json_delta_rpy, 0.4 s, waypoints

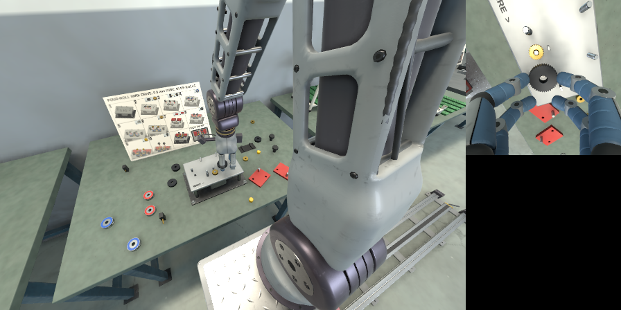R 623 25 134, 1 0 -100, 96 -29 1, 35, tips 18 -25 147, 18 26 147, -18 19 145, -18 -19 145. Base. Head -24 48. Camera 268 158 593, 61 -27 -74, -41 -91 0

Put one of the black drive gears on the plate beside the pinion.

{"arm": {"position": {"x": -2.5, "y": 2.2, "z": -17.7}, "rotation": {"roll": 0.0, "pitch": 0.0, "yaw": -11.4}, "grip": 0.16, "thumb": {"thumb_x": 0.0, "thumb_y": 3.4, "thumb_z": -1.1}, "index": {"index_x": 0.0, "index_y": -7.6, "index_z": -1.6}, "middle": {"middle_x": 0.0, "middle_y": 0.6, "middle_z": -0.3}, "ring": {"ring_x": 0.0, "ring_y": -0.8, "ring_z": -0.5}}, "base": {"forward": 0.0, "left": -0.1, "turn_left": 0.0}, "head": {"pan": -0.1, "tilt": 0.0}}
